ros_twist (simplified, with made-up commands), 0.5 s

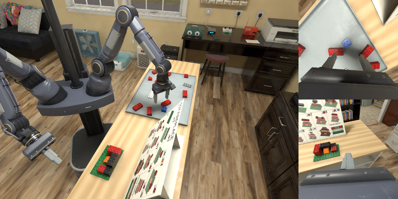R 578 -46 127, 61 59 -53, 69 -72 0, 0. L 294 508 88, 0 0 -100, 22 -97 1, 73. Base. Camera 1012 210 765, -72 22 -66, 29 96 0

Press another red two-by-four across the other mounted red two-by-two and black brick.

right_twist: {linear: {x: 0.000, y: 0.000, z: 0.000}, angular: {x: 0.00, y: 0.00, z: 0.00}}
right_gripper: {position: 0.001}
left_twist: {linear: {x: -0.047, y: 0.084, z: -0.054}, angular: {x: 0.00, y: 0.00, z: 0.19}}
left_gripper: {position: 0.073}
cmd_vel: {linear: {x: 0.000, y: 0.000}, angular: {z: 0.000}}
